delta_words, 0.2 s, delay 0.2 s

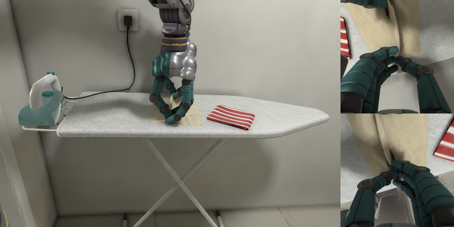R 37 355 732, 6 100 -1, 97 -6 -21, 0, tips 0 -17 229, 37 -6 230, 0 6 234, -37 -5 230. L 48 333 931, 2 100 -1, -96 2 29, 0, tips 0 9 229, 37 -8 233, 0 -18 236, -37 -8 233. Camera 1262, 3 43 90, 100 -7 0

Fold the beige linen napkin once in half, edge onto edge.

R right 9 up 11 near 2 ccw 1t500509497i500503501m500491497r500503501 L right 0 open 1t500496498i500501500m500510496r500500500
